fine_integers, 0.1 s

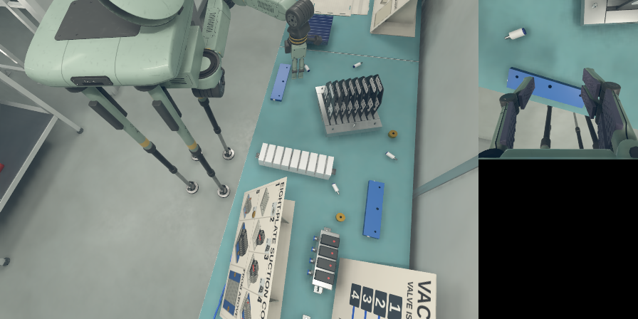R 563 128 114, 3 1 -100, 11 -99 0, 68. Base. Camera 501 -627 947, -15 37 -91, 99 8 -13
56319,12765,11373,-31296,-1788,-451,6783,0,0,0

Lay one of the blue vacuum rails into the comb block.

55288,13134,11135,-31076,-4332,17,6783,-6,-5,0
